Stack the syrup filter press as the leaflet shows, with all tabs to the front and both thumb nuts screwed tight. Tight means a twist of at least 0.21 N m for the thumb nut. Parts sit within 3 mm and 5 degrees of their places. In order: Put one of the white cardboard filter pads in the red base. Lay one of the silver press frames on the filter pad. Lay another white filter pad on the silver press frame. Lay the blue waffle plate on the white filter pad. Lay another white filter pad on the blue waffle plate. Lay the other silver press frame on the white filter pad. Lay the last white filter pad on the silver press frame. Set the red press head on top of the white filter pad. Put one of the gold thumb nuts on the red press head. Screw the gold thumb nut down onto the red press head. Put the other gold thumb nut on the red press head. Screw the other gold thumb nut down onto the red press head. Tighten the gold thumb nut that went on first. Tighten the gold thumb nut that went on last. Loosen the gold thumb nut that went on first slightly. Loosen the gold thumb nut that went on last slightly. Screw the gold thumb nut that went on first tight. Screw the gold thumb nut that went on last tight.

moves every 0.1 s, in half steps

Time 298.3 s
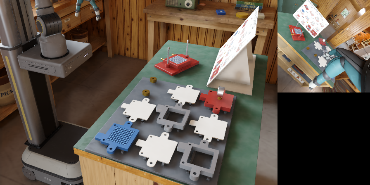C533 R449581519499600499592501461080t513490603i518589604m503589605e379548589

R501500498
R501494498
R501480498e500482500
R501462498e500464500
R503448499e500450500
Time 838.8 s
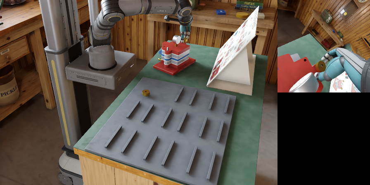C533 R556629574500600499544501590042t512512604i518567605m503566605e474578525

hold
hold
hold
hold
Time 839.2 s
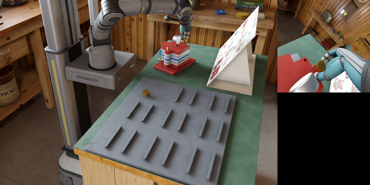C533 R556629574500600499544501590042t513512604i518566605m503566605e474578525

hold
hold
hold
hold
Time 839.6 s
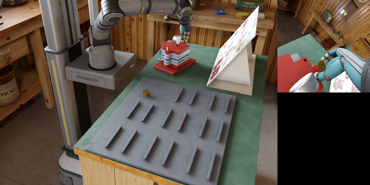C533 R556629574500600499544501590042t513512604i518566605m503566605e474578525

hold
hold
hold
hold
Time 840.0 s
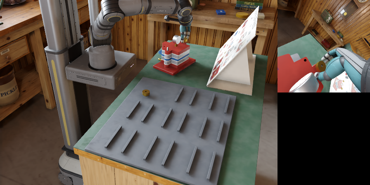C533 R556629574500600499544501590042t513512604i518566605m503566605e474578525

hold
hold
hold
hold
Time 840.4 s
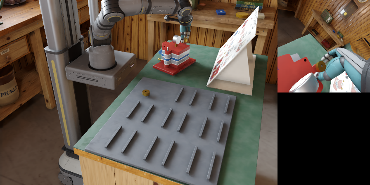C533 R556629574500600499544501590042t513512604i518566605m503566605e474578525

hold
hold
hold
hold
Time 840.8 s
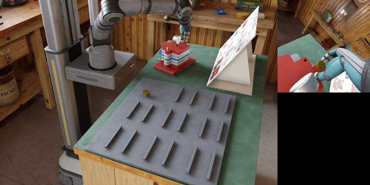C533 R556629574500600499544501590042t513512604i518566605m503566605e474578525

hold
hold
R503498508
R506498516
R506498516
